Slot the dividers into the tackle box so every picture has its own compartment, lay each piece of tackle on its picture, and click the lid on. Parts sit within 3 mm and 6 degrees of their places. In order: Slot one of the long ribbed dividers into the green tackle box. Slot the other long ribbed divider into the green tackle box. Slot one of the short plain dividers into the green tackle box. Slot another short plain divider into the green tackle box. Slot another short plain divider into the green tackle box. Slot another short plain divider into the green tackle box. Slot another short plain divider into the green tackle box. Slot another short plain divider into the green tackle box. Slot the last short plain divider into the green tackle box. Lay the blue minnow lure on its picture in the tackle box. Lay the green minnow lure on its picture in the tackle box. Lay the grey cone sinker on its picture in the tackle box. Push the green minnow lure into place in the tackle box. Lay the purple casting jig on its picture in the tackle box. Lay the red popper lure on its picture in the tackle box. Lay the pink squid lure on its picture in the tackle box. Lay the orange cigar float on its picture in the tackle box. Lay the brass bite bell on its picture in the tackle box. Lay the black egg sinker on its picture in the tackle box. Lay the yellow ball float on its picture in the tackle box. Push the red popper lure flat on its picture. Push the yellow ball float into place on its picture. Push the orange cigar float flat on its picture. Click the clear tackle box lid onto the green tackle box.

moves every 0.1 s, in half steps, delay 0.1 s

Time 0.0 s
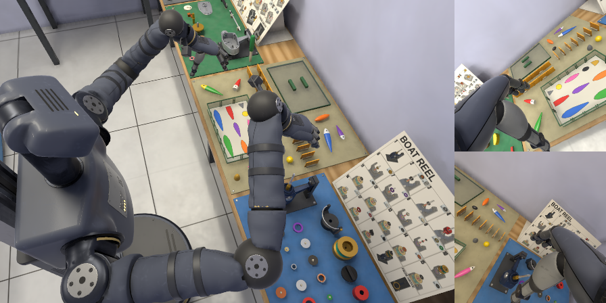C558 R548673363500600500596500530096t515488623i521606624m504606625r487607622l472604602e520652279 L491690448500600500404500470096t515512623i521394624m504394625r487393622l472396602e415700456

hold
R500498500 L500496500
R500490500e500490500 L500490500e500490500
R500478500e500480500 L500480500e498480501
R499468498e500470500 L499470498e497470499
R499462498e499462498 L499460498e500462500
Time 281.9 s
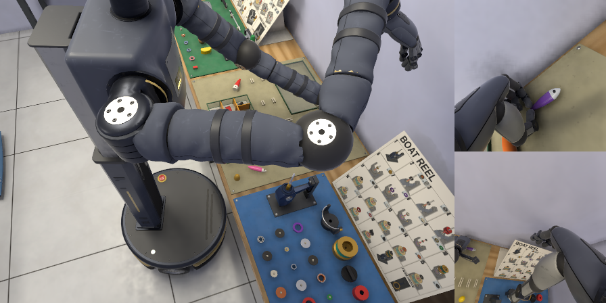C558 R592619385500600500600500500096t515488623i521606624m504606625r487607622l472604602e540598313 L619749432504600501403504476000t517466606i519446607m507457568r490459561l478460555e521672447

Lt500513502i498484500m500500505r500501503l501501503
Lt500513502i498486499m500500505
Lt500509500i499495499r500501503l501501502
L498504501i500502500m499500502l500500502
Li500505501r500500502
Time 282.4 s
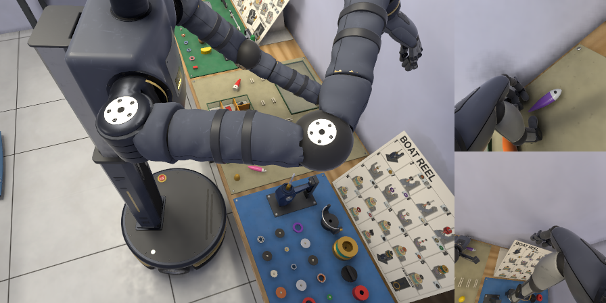C558 R592619385500600500600500500096t515488623i521606624m504606625r487607622l472604602e540598313 L619749432504600501403504476019t517477606i517429607m507457573r490460564l479461558e521672447

Lt500503501
Lt500502501i500502500
hold
Lt500498501
Lt500497501
Lt500496501
Lt501495500
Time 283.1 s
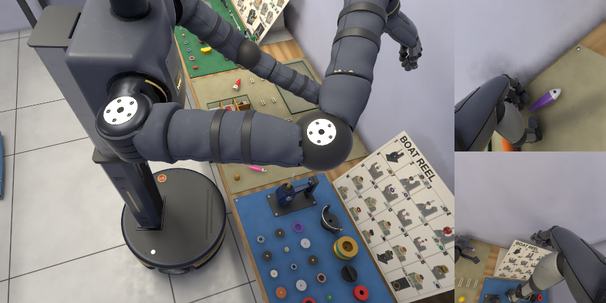C558 R592619385500600500600500500096t515488623i521606624m504606625r487607622l472604602e540598313 L619749431504600501403504476016t517476606i517434608m506457574r490460566l479461560e522672447

L501500502t500493498i501507497m500499499r500500499l500500499
L501496504t502486495i503514493m501500497r500500497l500500497
L503494501t501484494i503516492l501500497
Lt500503502i499495503m500500502r500500501l500500501
Lm500500502l500500502
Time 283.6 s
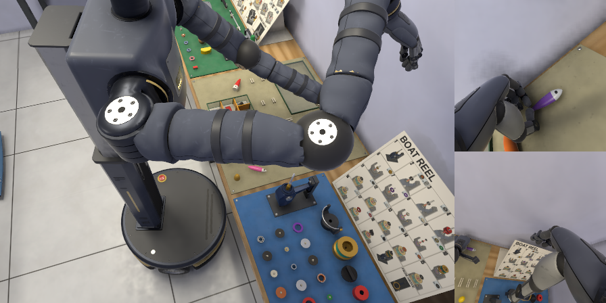C558 R592619385500600500600500500096t515488623i521606624m504606625r487607622l472604602e540598313 L619748432504600501403504476000t518461602i520447601m507457571r491460563l479461557e521672448

hold
L500498500t500506501i499493501m500500501
L500494500t500504500
L499488498
L501486485
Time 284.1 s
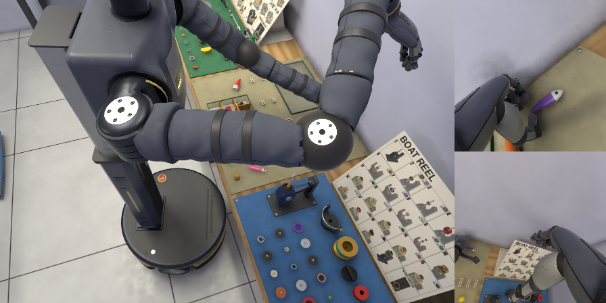C558 R592619385500600500600500500096t515488623i521606624m504606625r487607622l472604602e540598313 L619747431504600501403504476015t517474606i517432607m506457574r490460566l478461559e521672448

L501490474499498503500i500499500
L500494478
hold
L500500500
hold
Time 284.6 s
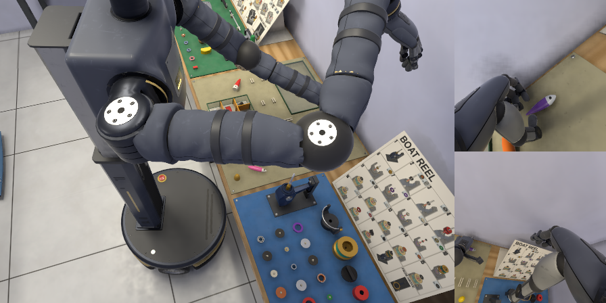C558 R592619385500600500600500500096t515488623i521606624m504606625r487607622l472604602e540598313 L619746428502600501403503475016t517475606i517431608m506457574r490460566l478461559e521672446

L500500500t500497500i500504500
L500508500t500496499i501504499m500500499
L501514502499500498500t500497500i500503500m500499500
L501516502t500496499i501504499m500500499
L498514501t501490497i502509496m500500497r500500497l501500498
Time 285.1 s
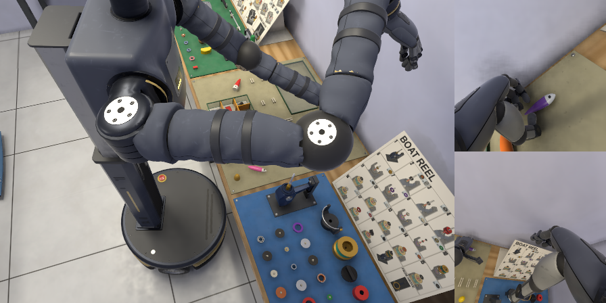C558 R592619385500600500600500500096t515488623i521606624m504606625r487607622l472604602e540598313 L619748428503600500403503475010t517471606i518435607m506456574r490460566l478461559e522671445

L500508500t500501500i500501500m500500501r499500500l501500500
Li499497502r500500501l500500501
L500502500t499506502
L500502500t500502501r500500501l500500501
Lt500501501
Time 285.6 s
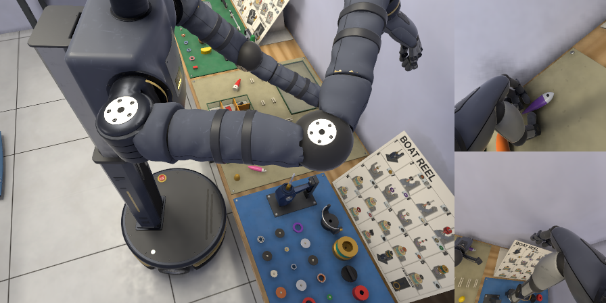C558 R592619385500600500600500500096t515488623i521606624m504606625r487607622l472604602e540598313 L619749428504600500403503475009t517470605i518436607m506456574r490460566l478461560e522671444

Lt500501501
Lt500497501i500504500
Lt500496501
Li500505500
Lt501496500i501505500
Li501505500
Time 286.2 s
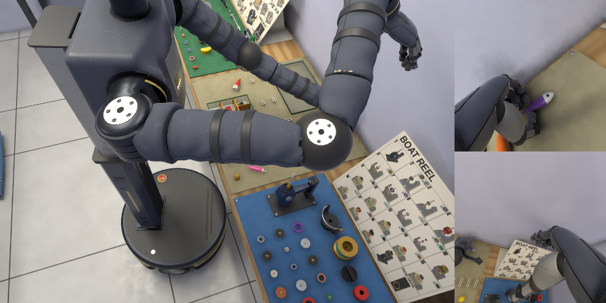C558 R592619385500600500600500500096t515488623i521606624m504606625r487607622l472604602e540598313 L619749428503600500403503475006t517469607i518440608m506456575r490460566l479461560e522671444

Lt500497500i500505500
Lt500497500i499500500
Lt500500499i500501499m500500499
Lt501498498i501503498m500500497r500500498l500500498
Lr500500497
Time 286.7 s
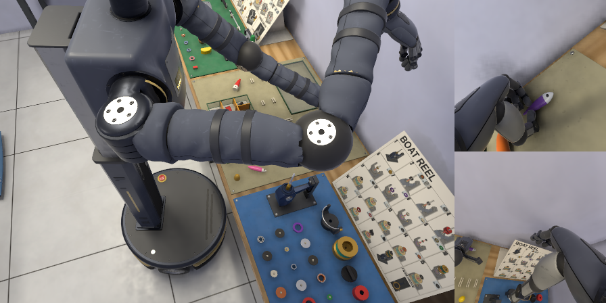C558 R592619385500600500600500500096t515488623i521606624m504606625r487607622l472604602e540598313 L619749428503600500403503475001t517466606i518443608m506456574r490460566l479461560e522671444

Lt500497499i500504499m500500497l501500497
Li500504499m500500497r500500497
Lt500497499m500500497l500499498
Lm500500497r500499498l500499498
hold
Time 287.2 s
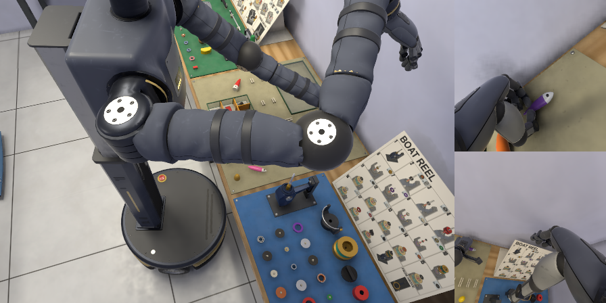C558 R592619385500600500600500500096t515488623i521606624m504606625r487607622l472604602e540598313 L619749428504600500403503475000t518465606i519445607m507456569r490460561l479460556e523671444

hold
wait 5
L498500501
L498498501
L500496500r500499499
L500494500m500500499r500499498l500500499
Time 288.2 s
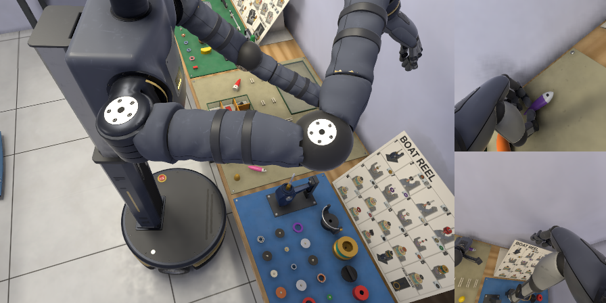C558 R592619385500600500600500500096t515488623i521606624m504606625r487607622l472604602e540598313 L619749428503600500403503475000t518465606i519445608m507456568r490459561l479460555e522671444

L500492500t500498499
L500490500l500500499
L500486500
L500484500
L500482500
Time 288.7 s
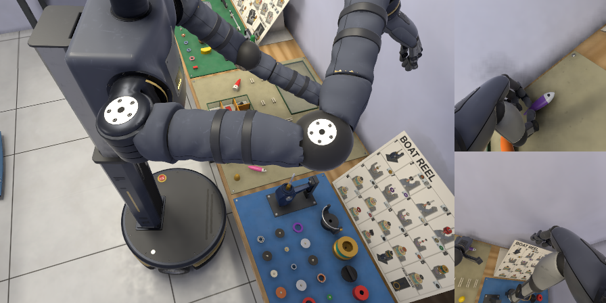C558 R592619385500600500600500500096t515488623i521606624m504606625r487607622l472604602e540598313 L619746428503600500403503475000t518465606i519445608m507456567r490458559l478460554e521672446

L500480500
L500486500
hold
L499498498
hold
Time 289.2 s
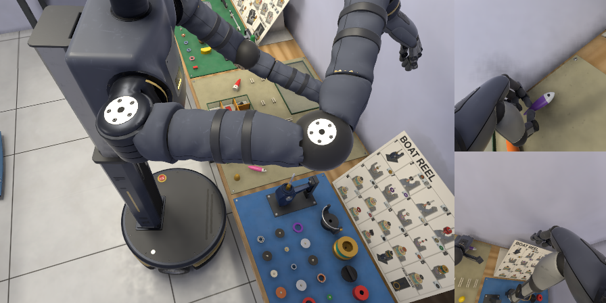C558 R592619385500600500600500500096t515488623i521606624m504606625r487607622l472604602e540598313 L619743428503600500403503475000t518465606i519445608m507456567r490458559l478460554e520673448

hold
L500484500
L500466500502502499500
L494446502502512499500
L484438502503526501500
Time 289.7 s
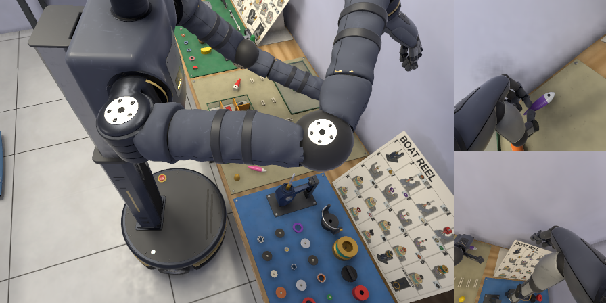C558 R592619385500600500600500500096t515488623i521606624m504606625r487607622l472604602e540598313 L619739428504600501403504477000t518465606i519445608m507456567r490458559l478460554e520673450

L459446499505546502500m500499499
L434462495509564501500t500497499i501504498r500499499l500499499e457512595
L418476497508574499500t500496498i501505497m500499498r499499498l500499498
L413482497508576499500t500495498m500500498
L412488495508576499500t500494497i501506496m500500497r500499498l500499498
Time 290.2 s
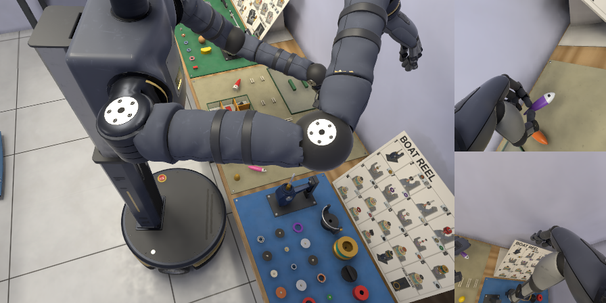C558 R592619385500600500600500500096t515488623i521606624m504606625r487607622l472604602e540598313 L604727428506600506404504528000t518465606i519445608m507455565r490457558l478459553e510676470

L412492495507574497500
L411494495505574496500i501507496
L411496497505574496500t500493497
L411498497504574494500
L411498497504574494500
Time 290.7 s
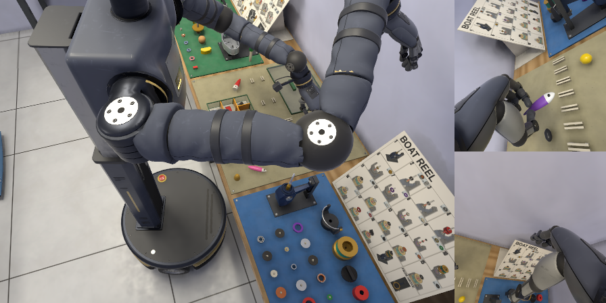C558 R592619385500600500600500500096t515488623i521606624m504606625r487607622l472604602e540598313 L581725426515599507443503582000t518465606i519445608m507455563r490457556l478458551e501670491

L411500497502576493500
L412500499502576493500
L413502501499574492500
L415502500499574492500
L412502499497574493500
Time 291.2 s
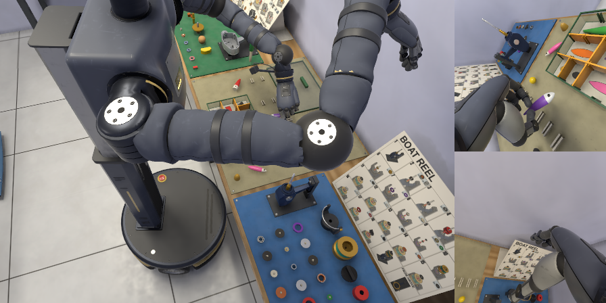C558 R592619385500600500600500500096t515488623i521606624m504606625r487607622l472604602e540598313 L558725426524597495509503600000t518465606i519445608m507455563r490457556l478458551e494663503

L414502498497574493500
L416502500495574493500
L415504500495574493500
L415504500493574494500
L418504499494572496500
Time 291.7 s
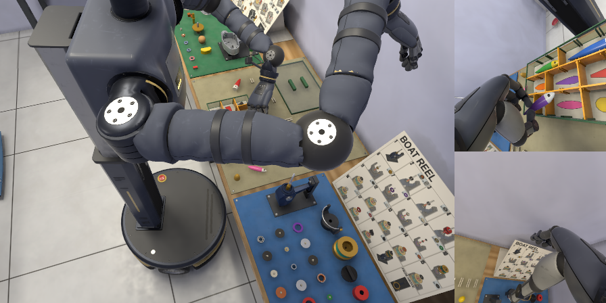C558 R592619385500600500600500500096t515488623i521606624m504606625r487607622l472604602e540598313 L535725425522594475570502572000t518465606i519445608m507455563r490457556l478458551e491660506

L429502499495564498500
L444502498495552498500
L460502500496538500500
L475500501498524501500t500494497
L487500501498512501500t500497499i501505498
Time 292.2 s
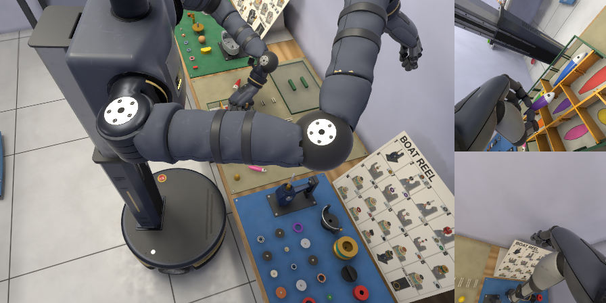C558 R592619385500600500600500500096t515488623i521606624m504606625r487607622l472604602e540598313 L519725424510592462595503531000t518465606i519445608m507455563r490457556l478458551e491661505

Li501504498m500500501r500501501l501501501
Lm500500502
Lr500501502l501501502
Lm500500502
L501504497485498495500
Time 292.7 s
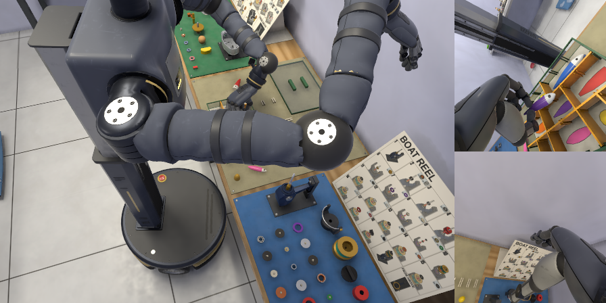C558 R592619385500600500600500500096t515488623i521606624m504606625r487607622l472604602e540598313 L518725424508592462596503528000t517465607i519446608m507455565r490458558l479459553e492661505

L500510496470498490500
L497518499456498485500
L500524500449496483500
L499536503461496487500
L500544500477498491500e483516494
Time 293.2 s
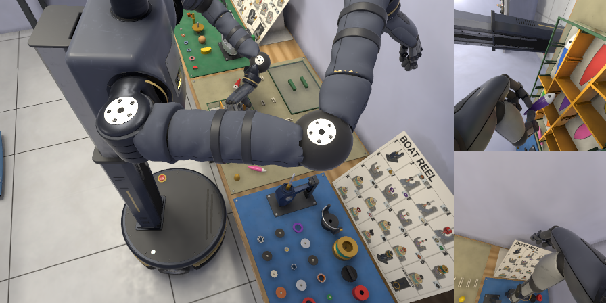C558 R592619385500600500600500500096t515488623i521606624m504606625r487607622l472604602e540598313 L518730423519571433595502530000t517465607i519446608m507455565r490458558l479459553e481663508

L499540498
L500534500
L500524500500500500500
L500514500
hold
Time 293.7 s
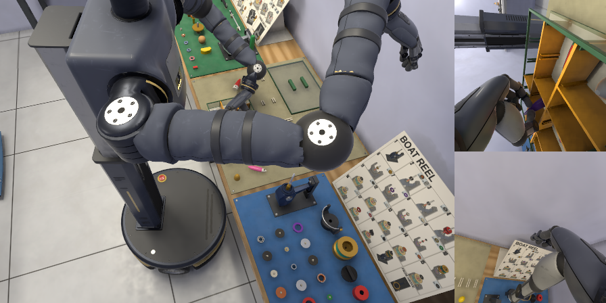C558 R592619385500600500600500500096t515488623i521606624m504606625r487607622l472604602e540598313 L518738422521568430595502530000t517465607i519446608m507455565r490458558l479459553e481666506

hold
hold
Lt500498499i500502499
Lt501500500i500501500
Lt500502500i500498500
Lt500503501i500497500
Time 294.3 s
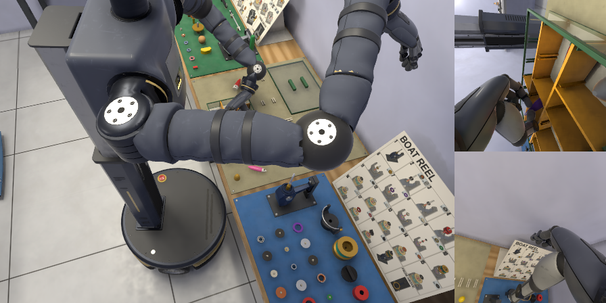C558 R592619385500600500600500500096t515488623i521606624m504606625r487607622l472604602e540598313 L518738422521568430595502530000t518466607i519445608m507455565r490458558l479459553e481666505

Lt500504500i500495500
Li499494500m500501503r500500502l500500502
Lt500500499m500501505
Lm500500506
Lm500500505r500500502l500500502
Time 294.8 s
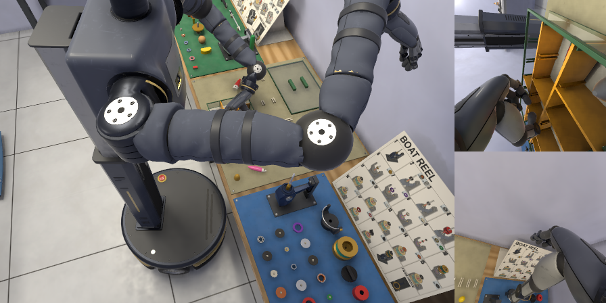C558 R592619385500600500600500500096t515488623i521606624m504606625r487607622l472604602e540598313 L518738422521568430595502530007t518469607i518439608m507456569r490458560l478459555e481666505

Lm500500504
Lr499500502
Lr499500502l500500502
hold
Lt500501502i500498502
Lt500508509i498490510r500500501
Lt501519517i497474517r500501501
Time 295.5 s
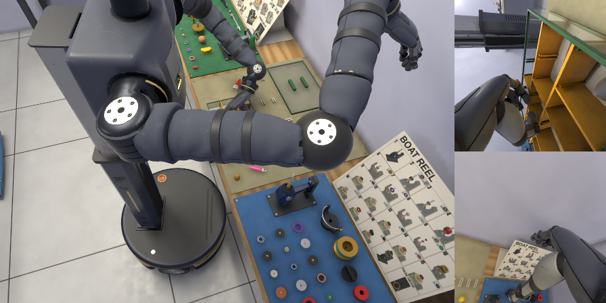C558 R592619385500600500600500500096t515488623i521606624m504606625r487607622l472604602e540598313 L518738422521568430595502530007t518469607i518437610m507456574r489458563l478459558e481666505

Lt498536515i497465513l500501501
Lt498537509i499465507r500502502l501501501
Lt499536504r500501501l501501501
Lt498543498i500460498r500501501
Lt501550493i501450492
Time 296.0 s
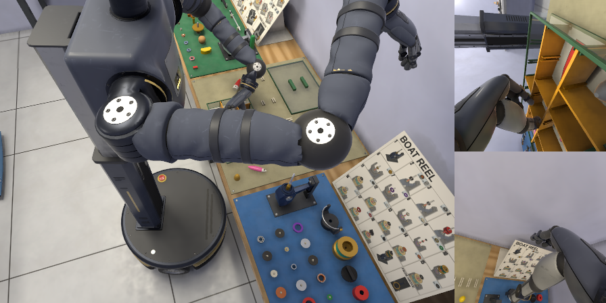C558 R592619385500600500600500500096t515488623i521606624m504606625r487607622l472604602e540598313 L518737423521568430595501530013t514473626i516433627m507456574r490460565l479460559e481666506

Lt501558488i501444487
Lt502564484i502438483
Lt502567481i502433479
L502512495t503568478i502431478
Lt504566478i502428478
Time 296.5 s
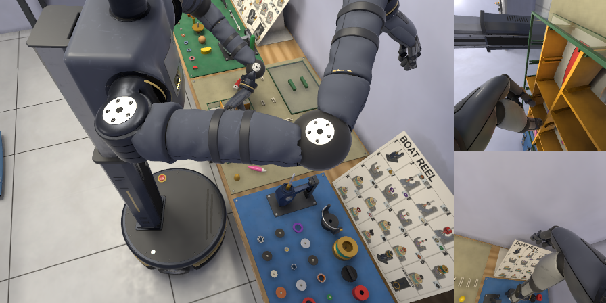C558 R591619385500600500600500500096t515488623i521606624m504606625r487607622l472604602e540598313 L517737423521568430595502530016t515478628i517439628m507456574r490460566l479461559e480666506

Lt504564478i502426479
Lt505562478
hold
Lt506562478
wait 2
Lt507561477
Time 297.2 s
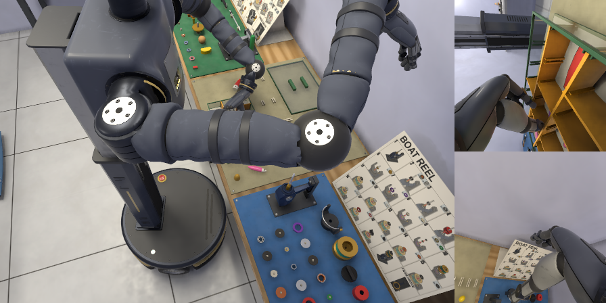C558 R591619385500600500600500500096t515488623i521606624m504606625r487607622l472604602e540598313 L517737422521568429596502530018t517482628i518442627m507456574r490460566l479461559e480666506

Lt506561477
Li501423479
Lt507559477i500422479
Li500421480
Li499422480
hold
Lt508558478
hold
Lt508558478
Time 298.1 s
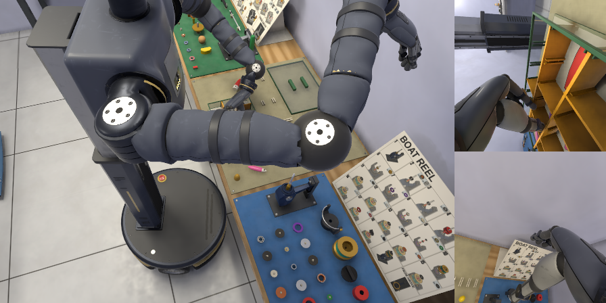C558 R591619385500600500600500500096t515488623i521606624m504606625r487607622l472604602e540598313 L517737422520568429596502529019t517485628i518445626m507456574r490460566l479461559e480666506

hold
Lt506548486i497436491
L510502503t500520496i497483500
L510486503503498501500t498512497i497488500
L510458503505484502500t498511497i497491499
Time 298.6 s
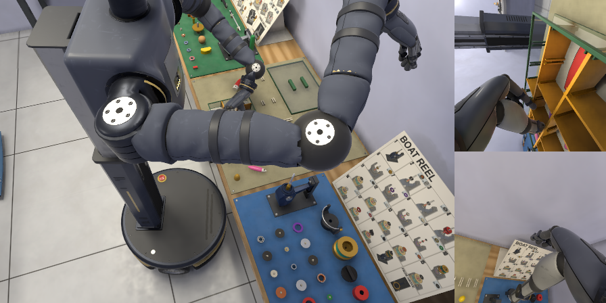C558 R591619385500600500600500500096t515488623i521606624m504606625r487607622l472604602e540598313 L517737422521568430595501530018t517483627i517444626m507456574r490460566l479461559e480666506

L505430502510466505500t496508498
L510414509516448509500t499498499i500499500
L526404518517438511500t500491499
L541404529516434513500t500485500
L549410539513432517500t500485500
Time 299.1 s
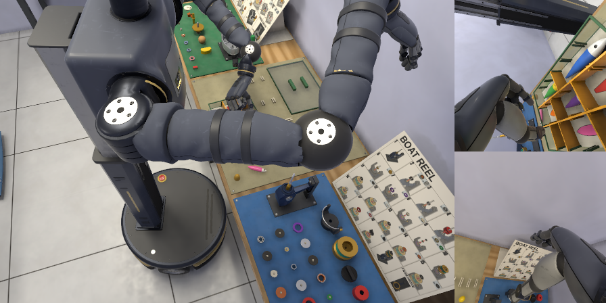C558 R592619385500600500600500500096t515488623i521606624m504606625r487607622l472604602e540598313 L522719425539577449579501561029t515490625i515435626m507456574r490460566l479461559e475652516

L553420550512432519500t500487500
L554430563510432520500t500495499i501506498
L546442577508430521500t499500500i500500499
L538454588507430523500t500497499i500503499
L520472597502432523500t501488497i501509497m500500498r500499498l500500498
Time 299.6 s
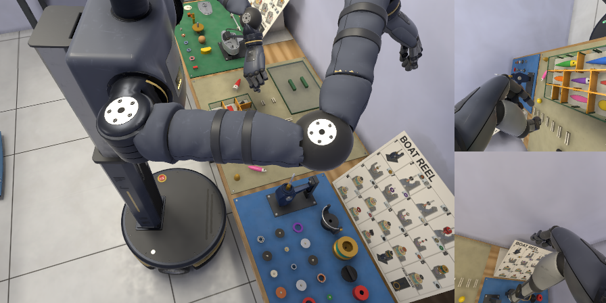C558 R592619385500600500600500500096t515488623i521606624m504606625r487607622l472604602e540598313 L536699442545588486527502596012t515474624i516438624m507456574r490460566l479461559e470631524

L500492603500432522500t502479494i503519494m500500497r500500497
L478514600498432522500t502481494i503517494m500500497l501500497
L463532595494432524500t499507503i498489504m499500502r500500502l500500501
L460544581493436520500m499500502r500500502e479448495
L461552566491444516500
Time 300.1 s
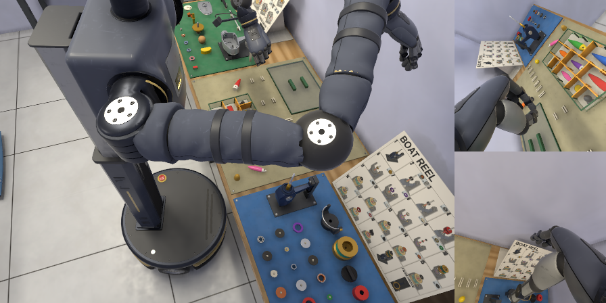C558 R592619385500600500600500500096t515488623i521606624m504606625r487607622l472604602e540598313 L533700471523597509459502591000t516464622i517444624m506456573r490460564l479461558e461605525

L465552554492450514500m500500501r500500501l500500501
L471548543493458511500i500498500e489510500
L480542531493466509500t500501500
L487538527492468507500
L484540525492468507500
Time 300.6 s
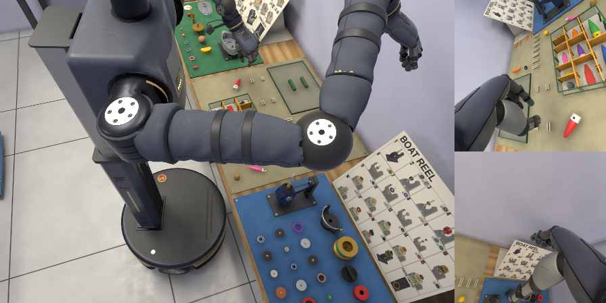C558 R592619385500600500600500500096t515488623i521606624m504606625r487607622l472604602e540598313 L524713483509599507426502568010t515471625i516436626m506456574r490460566l478461559e457608525

L488538524493470505500
L491538521493474505500
Re500498500 L494538517493474505500e496530500
L495538515493474505500
L497532514493478505500
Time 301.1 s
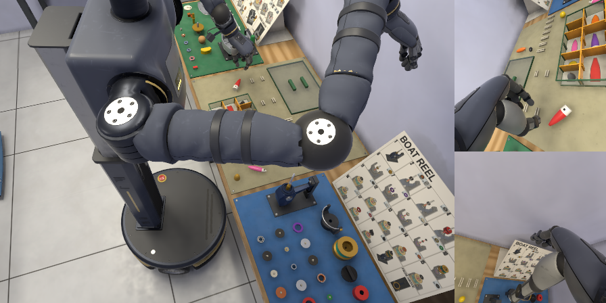C558 R592619385500600500600500500096t515488623i521606624m504606625r487607622l472604602e540598313 L522722488503600503413502548011t515471625i516435626m506456574r490460566l478461559e454615526

L499526509494484502500
L497516503498490501500
L501504502
hold
hold
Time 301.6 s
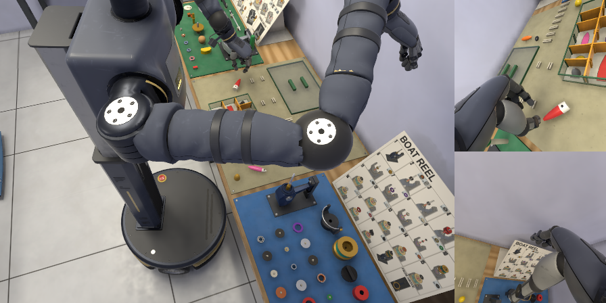C558 R592619385500600500600500500096t515488623i521606624m504606625r487607622l472604602e540598313 L521728490501600499407502537011t515471625i516435626m506456574r490460566l478461559e453620525

L498508501e516496503
L497518499e529496502
L497522499e533498502
L500526500500498500500e541500501
L498536501
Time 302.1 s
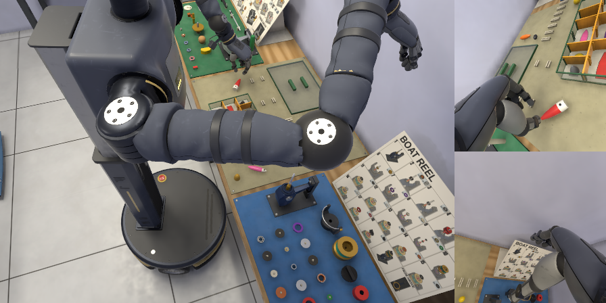C558 R592619385500600500600500500096t515488623i521606624m504606625r487607622l472604602e540598313 L521731490501600500407502537011t515471625i516435626m506456574r490460566l478461559e458620526

L499542498
L499542498
L499540498e542520493
L500530500e526520495
L497520499e516514496
